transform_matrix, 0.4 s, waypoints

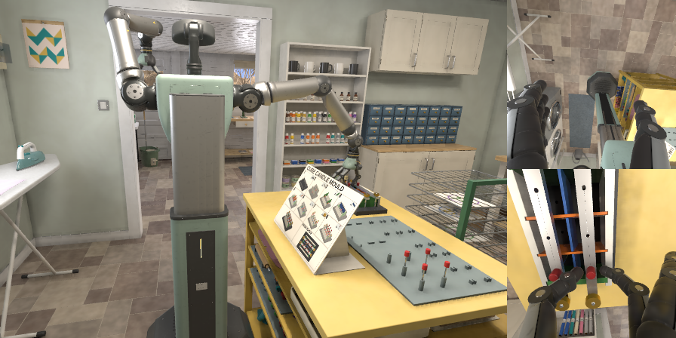R 94 -811 940, 1 2 -100, 1 100 2, 24, tips 0 -22 145, 23 102 130, 0 20 147, -23 101 130. L 504 223 1437, 0 0 -100, 0 -100 0, 126, tips 0 76 145, 23 -74 147, 0 -74 147, -23 -74 147. Base. Camera -1290 63 1432, 94 -23 -26, -23 -97 3
right matrix: -1.000 0.006 0.006 0.094 0.006 1.000 0.023 -0.811 -0.006 0.023 -1.000 0.940; gripper: 0.024; thumb: 0.000 -0.022 0.145; index: 0.023 0.102 0.130; middle: 0.000 0.020 0.147; ring: -0.023 0.101 0.130
left matrix: 1.000 0.000 0.000 0.504 0.000 -1.000 0.001 0.223 0.000 -0.001 -1.000 1.437; gripper: 0.126; thumb: 0.000 0.076 0.145; index: 0.023 -0.074 0.147; middle: 0.000 -0.074 0.147; ring: -0.023 -0.074 0.147
base: 0.000 0.000 0.000

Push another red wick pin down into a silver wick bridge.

right matrix: -1.000 0.006 0.006 0.094 0.006 1.000 0.022 -0.811 -0.005 0.022 -1.000 0.986; ring: -0.023 0.102 0.129
left matrix: 1.000 0.000 -0.001 0.504 0.000 -1.000 0.002 0.223 -0.001 -0.002 -1.000 1.437
